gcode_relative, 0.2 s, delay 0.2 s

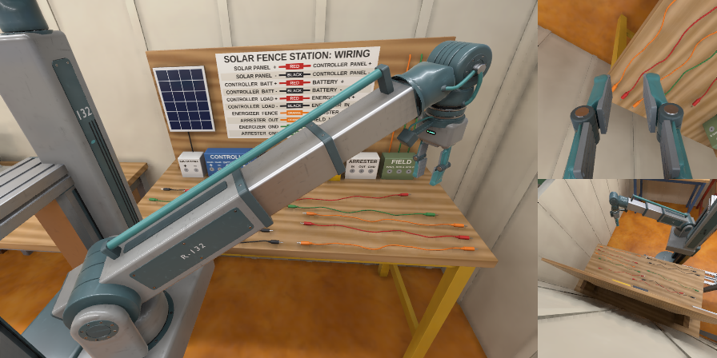R 675 262 350, 7 4 -100, -59 81 -1, 27. Base. Camera 401 -263 673, -13 83 -54, 99 12 -5

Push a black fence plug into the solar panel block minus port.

G91 G1 X-43.1 Y18.1 Z-11.3 A0.6 B-0.2 C6.9 S27.4
